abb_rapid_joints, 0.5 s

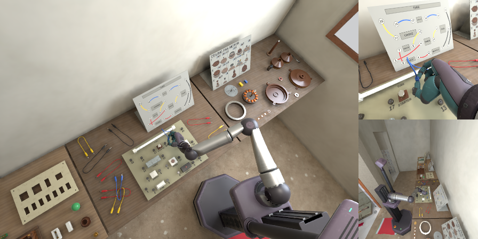R joints 0 86 69 96 37 -69 -25, 545 411 97, 26 58 -77, 91 -42 -2, 2, tips 18 33 107, 20 55 109, 6 45 63, -10 43 56, -22 42 51. Torso joints 735. Base. Camera 186 567 1323, 36 -20 -91, -30 -95 9
MoveAbsJ [-0.1,86.0,69.4,95.8,36.6,-68.8,-24.7], vmax, fine, tool0;
g_MoveTo 1.7;
Set_thumb [17.7,33.3,106.8];
Set_index [19.9,55.1,108.5];
Set_middle [6.4,44.9,62.9];
Set_ring [-10.4,42.8,56.2];
Set_little [-22.1,41.7,51.4];
Set_torso [734.8];
Set_base [0.0,0.0,0.0];

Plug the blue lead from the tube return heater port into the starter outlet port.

MoveAbsJ [-3.6,90.5,66.6,90.3,32.1,-66.7,-21.5], vmax, fine, tool0;
g_MoveTo 0.1;
Set_thumb [17.5,37.0,104.6];
Set_index [20.1,47.4,103.8];
Set_middle [6.4,45.0,63.3];
Set_ring [-10.6,43.0,55.9];
Set_little [-21.6,41.5,51.8];
